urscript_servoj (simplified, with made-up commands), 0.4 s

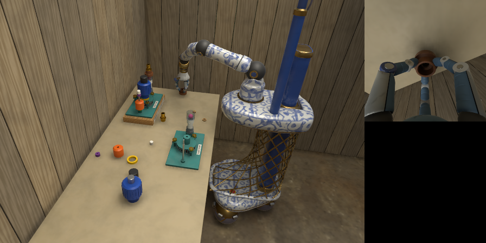R joints 15 73 -41 71 50 54 -2, 517 -345 44, 0 0 -100, 47 -88 0, 36, tips 0 -25 145, 23 13 146, -23 13 146. Torso joints 594. Base. Camera 293 1491 1042, 10 -81 -57, -99 -14 3
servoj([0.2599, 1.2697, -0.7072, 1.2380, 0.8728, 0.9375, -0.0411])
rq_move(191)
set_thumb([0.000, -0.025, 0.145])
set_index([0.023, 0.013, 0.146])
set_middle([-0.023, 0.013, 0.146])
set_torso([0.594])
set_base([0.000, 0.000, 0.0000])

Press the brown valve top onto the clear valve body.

servoj([0.1348, 1.0614, -0.7492, 1.4534, 0.8121, 0.9529, -0.0290])
rq_move(218)
set_thumb([0.000, -0.006, 0.136])
set_index([-0.005, -0.002, 0.130])
set_middle([0.005, -0.001, 0.130])
set_base([0.000, 0.000, 0.0001])
